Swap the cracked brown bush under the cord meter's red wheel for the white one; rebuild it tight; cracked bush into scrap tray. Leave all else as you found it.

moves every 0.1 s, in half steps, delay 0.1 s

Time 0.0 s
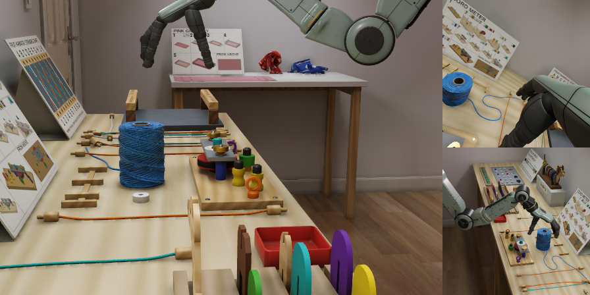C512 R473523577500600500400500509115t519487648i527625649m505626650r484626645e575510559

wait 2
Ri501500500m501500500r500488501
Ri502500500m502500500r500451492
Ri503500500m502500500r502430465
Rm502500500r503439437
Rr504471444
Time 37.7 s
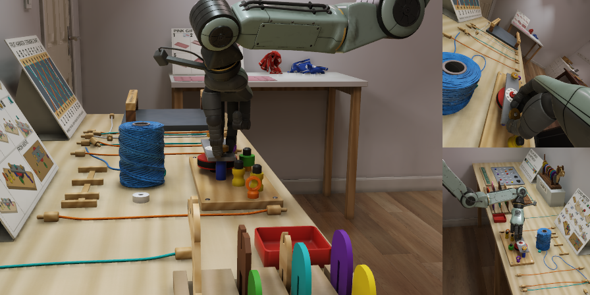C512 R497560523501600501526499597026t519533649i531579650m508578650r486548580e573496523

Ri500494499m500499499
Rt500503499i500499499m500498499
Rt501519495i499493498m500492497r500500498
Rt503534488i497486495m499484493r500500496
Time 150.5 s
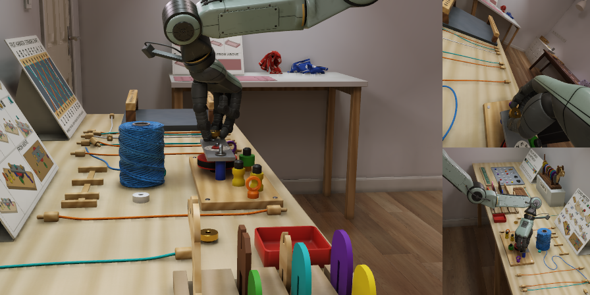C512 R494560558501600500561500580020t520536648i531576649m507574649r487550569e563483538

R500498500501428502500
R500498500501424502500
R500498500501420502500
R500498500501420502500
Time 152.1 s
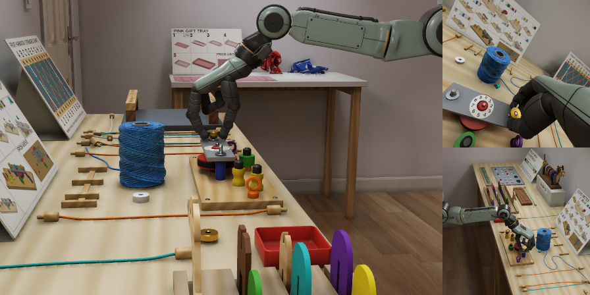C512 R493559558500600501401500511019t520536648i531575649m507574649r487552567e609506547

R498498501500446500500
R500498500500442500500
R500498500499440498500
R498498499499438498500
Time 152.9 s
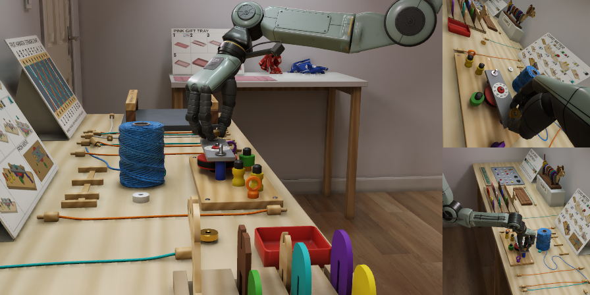C512 R493559558499600501432500426019t520536648i531575649m507573649r487552567e592500557

R499498498499420498500
R499498498499424498500
R499498498499428498500
R499498498501430498500
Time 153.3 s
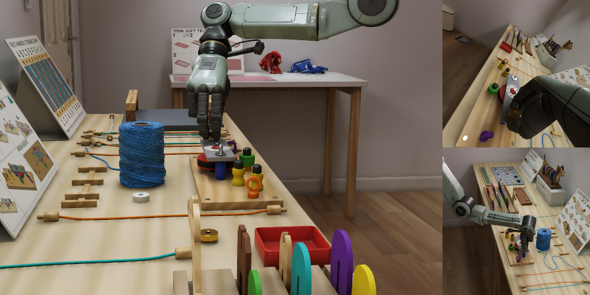C512 R493559558498600499485499401019t520536648i531575649m507573649r487552567e574490562

R499498498501436498500
R499498498501444498500
R499500498501456498500
R499500498501470498500t499524492
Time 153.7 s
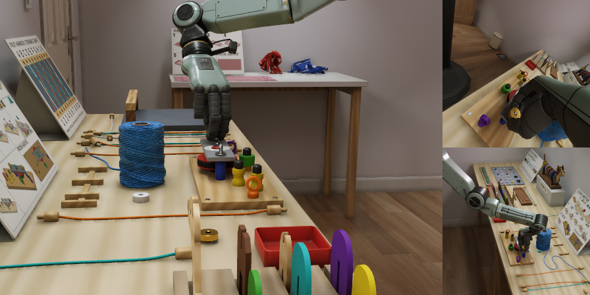C512 R493559558499600499533499406019t521536648i531576650m507573649r487552567e558476564

hold
hold
hold
Rt499514496i499492498m500496498
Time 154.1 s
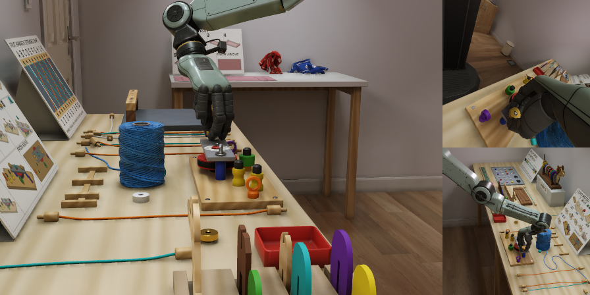C512 R493559558499600498545499411019t520537648i531576650m507573649r487552567e552470564

Rt500502500i500499500m500499500
Rt500499500i500501500m500501500
R502500499
R502500499t500500499i500501500m500501500
Rt500500499m500501500
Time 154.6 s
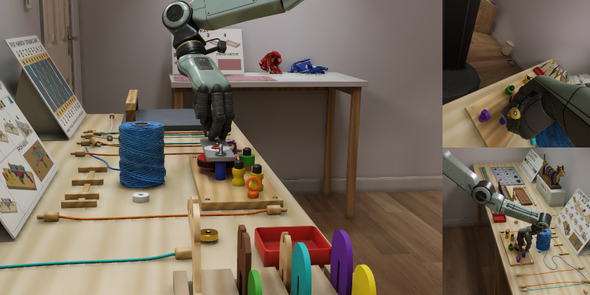C512 R493559558499600499545499411023t520534649i531578650m507575649r487552567e552470564

Rt500497500i500504500m500504500
Rt500494500i499507499m500507500r500498505
Rt499494501i499506500m500507501r500498506
Rt499497500i500502500r500499508
R500500500502504499500m501502500r500499507
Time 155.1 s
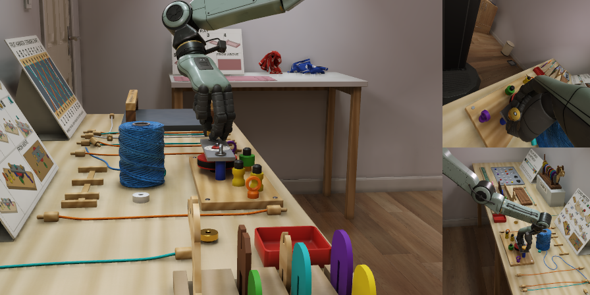C512 R493559558500600499545499411034t520529648i530584649m507581649r487550571e552470564

R500500500500516500500i500499500m501501500r500499506
R502500499500530500500
R502500501500546500500r500499502
R502500501500558500500
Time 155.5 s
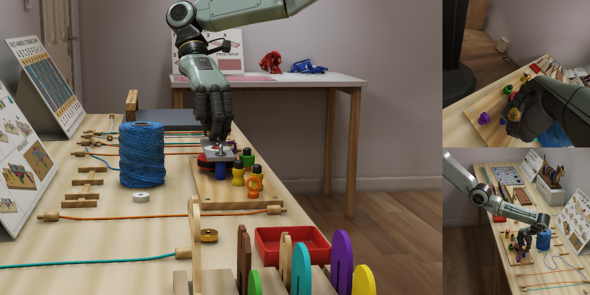C512 R493559558500600500534500406036t520529648i531583650m508583650r487549579e557475564

R502500499500564500500
R500502500500568500500
R500502500501572502500
R500500500501578502500
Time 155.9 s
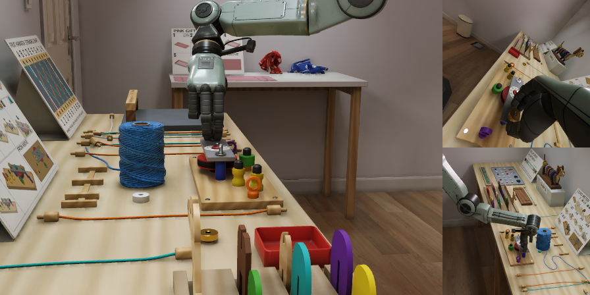C512 R493559558501600500486500401036t520529648i531583650m508583650r487548580e573489563

R500500500499580502500
R500502500499578502500
R500502500501574502500
R500500500501570502500
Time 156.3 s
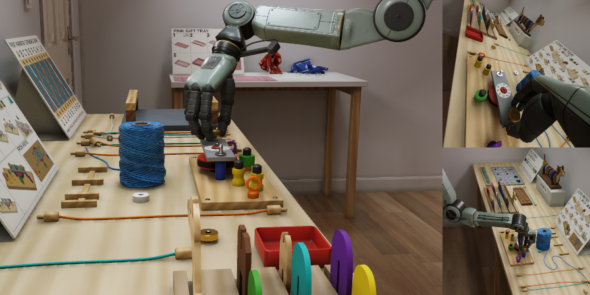C512 R493559558500600500433500426036t520529648i531583650m508583650r487548580e591499557

R500500500501564502500
R500502500502562501500
R500502500502560499500
R500500500501556502500
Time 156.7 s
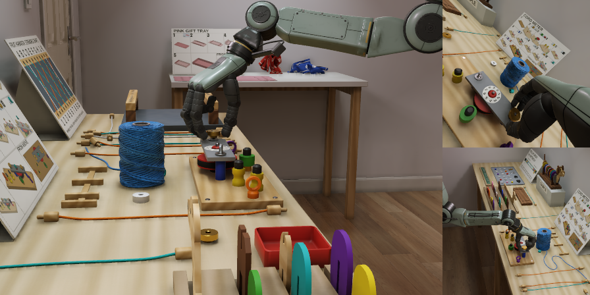C512 R493559558500600500405500469036t520529648i531583650m508583650r487548580e604504551

R499500498502554501500
R499500498502552499500
R498500501502552499500
R498502501502554501500
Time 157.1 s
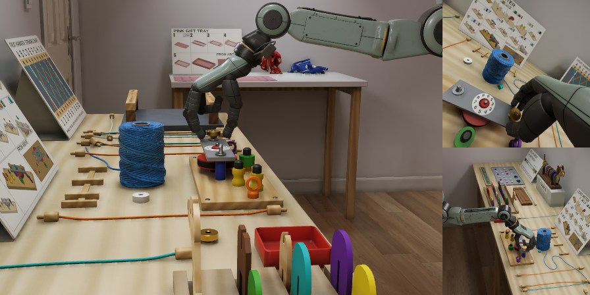C512 R494559558500600500401500511036t520529648i531583650m508583650r487548580e609505547

R498502499502554501500
R499500498502554499500
R500500500500556500500
R498500501500558500500
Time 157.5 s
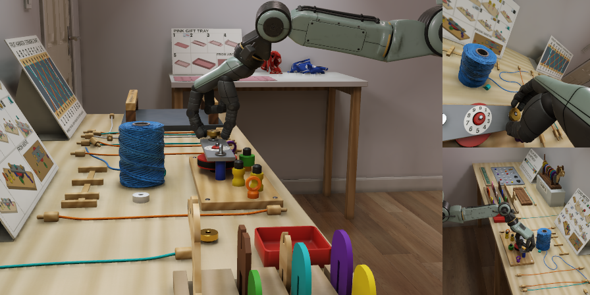C512 R493559558500600500414500551036t520529648i531583650m508583650r487548580e608505545

R498500501501560498500
R500500500501564498500
R499500498501570498500
R499500498501574498500
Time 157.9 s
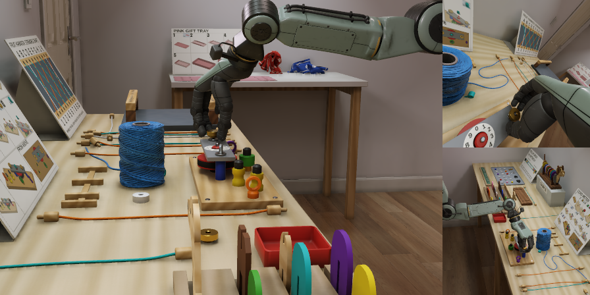C512 R494559558500600500446500584036t520529648i531583650m508583650r487548580e600503542

R498500499499578498500
R498500501499580498500
R498500501501580498500
R500500500499578496500
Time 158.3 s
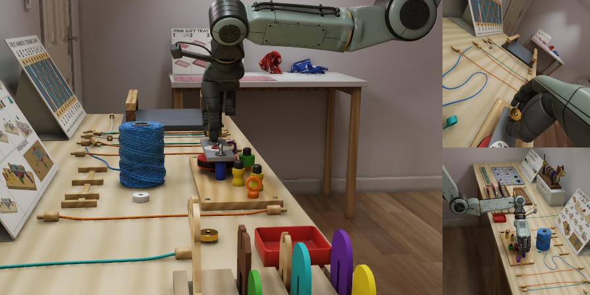C512 R493559558499600500496500600036t520529648i531583650m508583650r487548580e582496538

R500498500499574496500
R500498500499568498500
R500498500499560498500
R502498499498546499500
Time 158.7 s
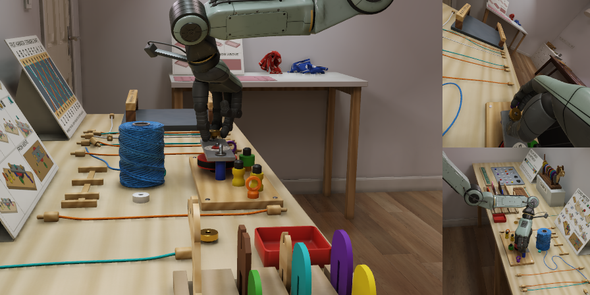C512 R493559558500600501557500582036t520529648i531583650m508583650r487548580e563483538

R502498499498532499500
R502498501499518498500
R500498500
hold
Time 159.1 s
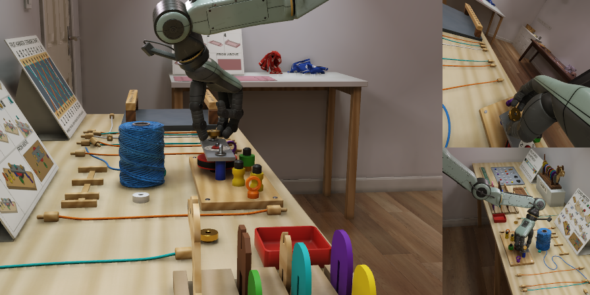C512 R494559558500600501577499564036t520529648i531583650m508583650r487548580e554475539

hold
Rt500501500i500499500m500498500
Rt500504500i500495500m500495500
Rt500508500i500492500m500495500
Rt500509500i500496500m500495500
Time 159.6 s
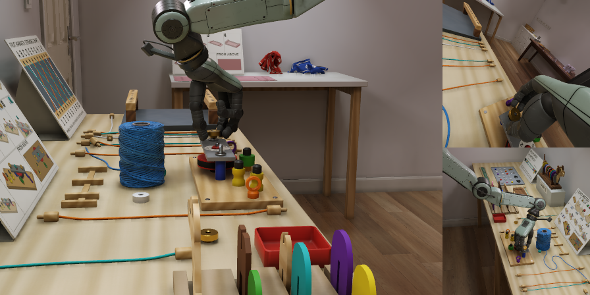C512 R494559558501600500577499564033t520530648i531582650m508581650r487548580e554475539

Rt500503500i500495500m500495500
Rt500500499i500499500m500499500
Rt501509498i499495499m500495498r500500498
Rt502519494i499492497m499492496r500500496
Rt502524492i499489496m499489495
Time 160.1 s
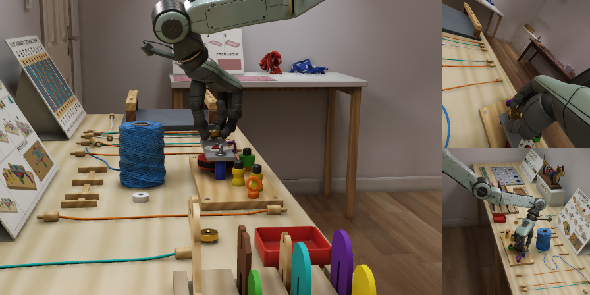C512 R494559558501600500577499564023t520534648i530576650m508577650r487548579e554475539

Ri499490497r500500496
Rt502523493i498489497m500489496r500500497
Rr500500497
Rr500501497
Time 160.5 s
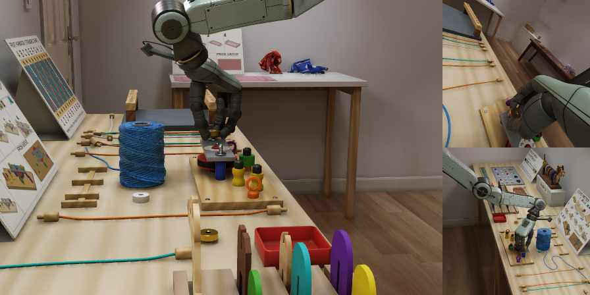C512 R494559558501600500577499564019t520537648i531575649m508575649r487548574e554475539

R501500502498498501500r500501497
R500500500500486500500
R500500500500474500500r500501497
R500500500500460500500
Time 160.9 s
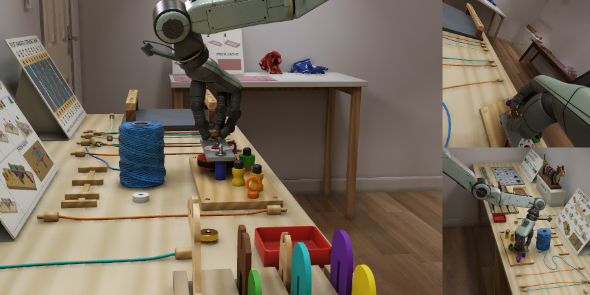C512 R494559558501600500575500566019t520536648i531574650m508575649r487549571e555476539

R501500502500446500500
R501500502500434500500t501523492r499502499
R500500500501428502500
R500500500501424502500
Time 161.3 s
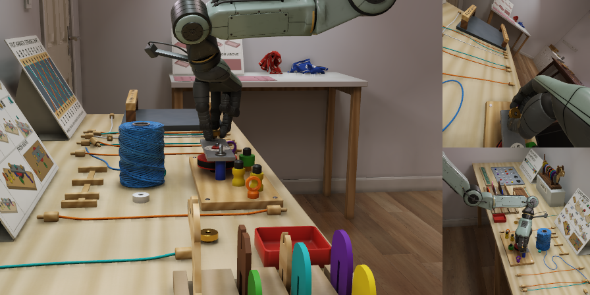C512 R494559558501600500548500588019t520536648i531574650m508575649r487550568e569487537

R500500500501420502500
R500500500501420502500
R500500500500422500500
R500500500500424500500
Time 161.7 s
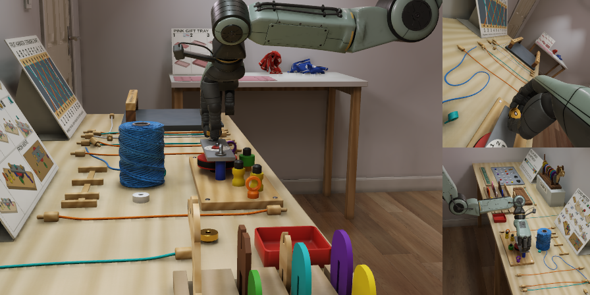C512 R494559558501600500489500599019t519537648i531574650m508575649r486552568e588499539

R501498502499428502500
R501498502499434502500
R500500500499438502500
R498500501498440501500
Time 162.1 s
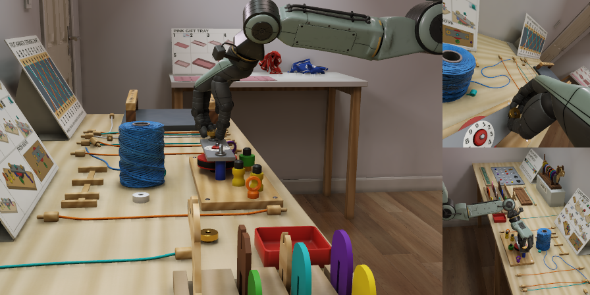C512 R494559558501600501432500574019t519537648i531574650m508575649r486552568e603504543

R498498501498442501500
R498498501499446502500
R498500501499446502500
R498498501498446501500
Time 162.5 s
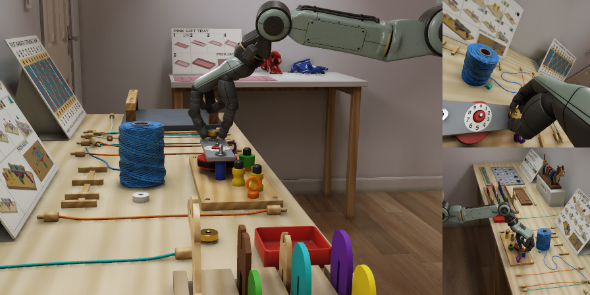C512 R493559558500600501407500537019t519537648i531574650m508575649r486552568e609506545

R498500501498446501500
R498500501500446500500
R498500501499446498500
R498500501498444499500
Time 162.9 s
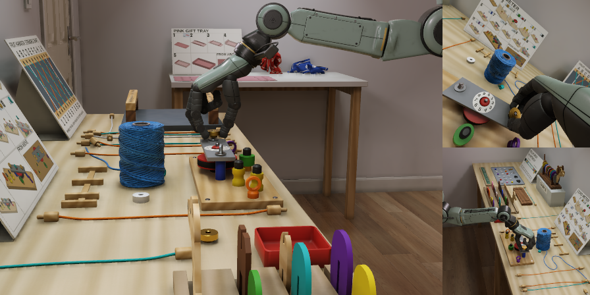C512 R493559558499600501400499495019t519537648i531575650m508575649r486552568e608505548

R498500501498442499500
R498498501498440499500
R498498499498436499500
R498500499499432498500
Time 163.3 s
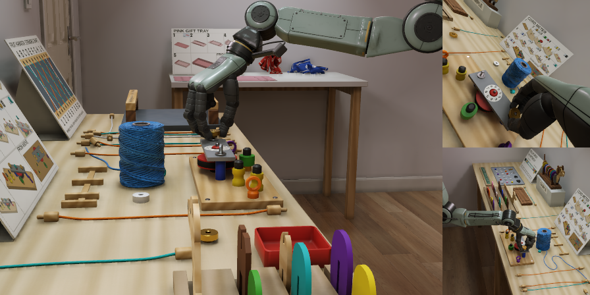C512 R493559558499600501409500458019t519537648i531574650m508575649r486552568e601503553

R498498499499428498500
R498498499497424497500
R498498499497420497500
R498498499499420498500
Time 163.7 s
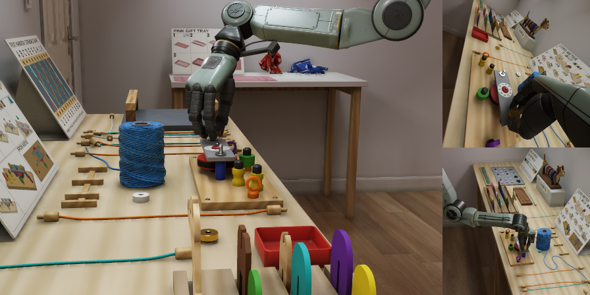C512 R493559558499600501450500413019t519537648i531574650m508575649r486552568e586497559

R499498498499424498500
R499498498499428496500
R499498498499432496500
R499498498499438498500
